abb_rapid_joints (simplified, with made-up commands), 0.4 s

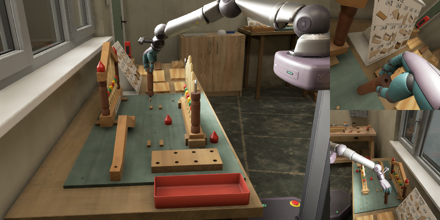R joints 54 81 40 36 108 -39 -132, 626 -549 169, 3 -4 -100, 49 -87 5, 23, tips 15 27 125, 24 63 126, 6 66 125, -10 41 58, -22 41 52. Torso joints 731. Base. Camera 583 987 510, -2 -94 -35, -100 3 -3
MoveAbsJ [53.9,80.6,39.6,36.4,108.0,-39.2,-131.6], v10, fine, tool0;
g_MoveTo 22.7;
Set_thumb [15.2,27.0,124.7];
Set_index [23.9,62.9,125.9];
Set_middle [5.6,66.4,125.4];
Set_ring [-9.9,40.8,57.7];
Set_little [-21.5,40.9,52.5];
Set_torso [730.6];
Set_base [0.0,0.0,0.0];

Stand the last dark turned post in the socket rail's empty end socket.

MoveAbsJ [54.3,78.1,40.9,37.1,108.8,-41.4,-132.9], v80, fine, tool0;
g_MoveTo 7.7;
Set_thumb [17.1,45.1,119.7];
Set_index [22.1,52.6,122.8];
Set_middle [5.5,57.8,122.4];
Set_ring [-9.8,42.6,55.6];
Set_little [-21.5,41.8,50.6];
